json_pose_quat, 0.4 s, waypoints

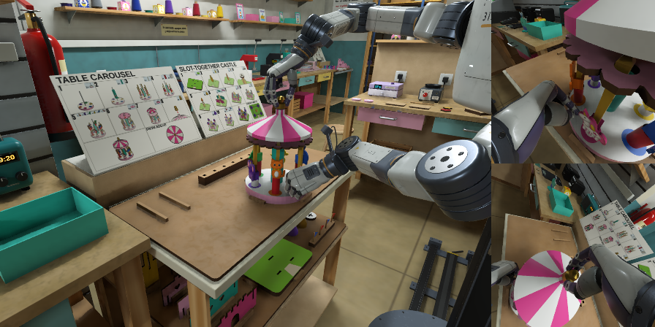R 532 -250 299, 1 1 -100, 98 20 1, 19, tips 16 28 124, 24 61 126, 6 62 125, -10 43 56, -22 42 51. L 502 -163 50, 20 -55 -81, -94 -34 -1, 0, tips 9 -51 121, 19 -45 123, 6 -45 63, -10 -43 56, -22 -42 51. Base. Camera 658 624 471, -2 -92 -39, -100 2 0
{"right": {"position": [0.532, -0.250, 0.299], "rotation": [0.001, -0.633, -0.774, -0.005], "gripper": 0.019, "thumb": [0.016, 0.028, 0.124], "index": [0.024, 0.061, 0.126], "middle": [0.006, 0.062, 0.125], "ring": [-0.010, 0.043, 0.056], "little": [-0.022, 0.042, 0.051]}, "left": {"position": [0.502, -0.163, 0.050], "rotation": [0.173, 0.777, -0.550, 0.253], "gripper": 0.000, "thumb": [0.009, -0.051, 0.121], "index": [0.019, -0.045, 0.123], "middle": [0.006, -0.045, 0.063], "ring": [-0.010, -0.043, 0.056], "little": [-0.022, -0.042, 0.051]}, "base": [0.000, 0.000, 0.000]}

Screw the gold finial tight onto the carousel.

{"right": {"position": [0.534, -0.250, 0.299], "rotation": [-0.002, -0.732, -0.682, -0.003], "gripper": 0.003, "thumb": [0.020, 0.050, 0.117], "index": [0.022, 0.048, 0.122], "middle": [0.006, 0.052, 0.120], "ring": [-0.010, 0.042, 0.056], "little": [-0.021, 0.042, 0.051]}, "left": {"position": [0.501, -0.162, 0.045], "rotation": [0.173, 0.779, -0.549, 0.250], "thumb": [0.017, -0.058, 0.119], "index": [0.019, -0.036, 0.119], "middle": [0.006, -0.044, 0.064], "ring": [-0.010, -0.042, 0.057], "little": [-0.022, -0.042, 0.052]}, "base": [0.000, 0.001, 0.000]}
